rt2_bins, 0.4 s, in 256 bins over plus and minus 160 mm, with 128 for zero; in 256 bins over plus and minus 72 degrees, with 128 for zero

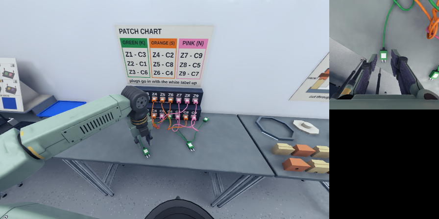R 500 210 920, 1 1 -100, 75 -66 0, 36. Base. Camera 238 25 1361, 75 23 -62, 30 -95 0

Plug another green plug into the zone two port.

0 127 127 128 128 128 128 178 128 128 128
